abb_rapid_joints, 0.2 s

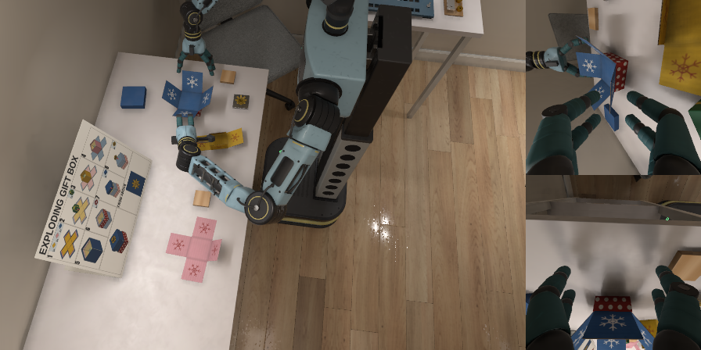R joints 84 37 -116 79 -71 49 29, 514 -151 844, -1 32 -95, -100 -5 -1, 112, tips 19 -65 131, 19 64 131, -19 64 131, -19 -64 131. L joints 30 56 -53 98 110 -38 -74, 492 126 902, 29 -80 -53, -5 54 -84, 34, tips 19 25 131, 19 -25 131, -19 -26 131, -19 25 131. Torso joints 752. Base. Camera 165 760 2118, 3 -37 -93, -99 -13 2
T_ROB_R: MoveAbsJ [83.9,37.3,-115.6,79.2,-70.7,49.1,29.0], vmax, fine, tool0;
T_ROB_R: g_MoveTo 111.7;
T_ROB_R: Set_thumb [18.9,-64.6,131.2];
T_ROB_R: Set_index [18.6,64.4,131.1];
T_ROB_R: Set_middle [-18.6,64.4,131.3];
T_ROB_R: Set_ring [-18.6,-64.0,131.2];
T_ROB_L: MoveAbsJ [29.6,55.8,-53.2,98.0,110.0,-37.7,-74.3], vmax, fine, tool0;
T_ROB_L: g_MoveTo 34.4;
T_ROB_L: Set_thumb [18.7,25.3,130.9];
T_ROB_L: Set_index [18.6,-25.2,131.1];
T_ROB_L: Set_middle [-18.6,-25.8,130.8];
T_ROB_L: Set_ring [-18.6,25.2,130.6];
Set_torso [752.3];
Set_base [0.0,0.0,0.0];

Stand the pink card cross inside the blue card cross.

T_ROB_R: MoveAbsJ [84.0,37.3,-115.6,79.3,-70.7,49.1,29.0], vmax, fine, tool0;
T_ROB_R: Set_thumb [18.8,-65.2,130.8];
T_ROB_R: Set_index [18.6,64.5,130.8];
T_ROB_R: Set_middle [-18.6,64.6,131.2];
T_ROB_R: Set_ring [-18.6,-63.9,131.2];
T_ROB_L: MoveAbsJ [29.1,57.5,-52.7,99.3,110.5,-37.3,-73.2], vmax, fine, tool0;
T_ROB_L: g_MoveTo 29.2;
T_ROB_L: Set_thumb [18.7,21.4,130.9];
T_ROB_L: Set_index [18.6,-21.2,131.1];
T_ROB_L: Set_middle [-18.6,-21.8,130.8];
T_ROB_L: Set_ring [-18.6,21.2,130.6];
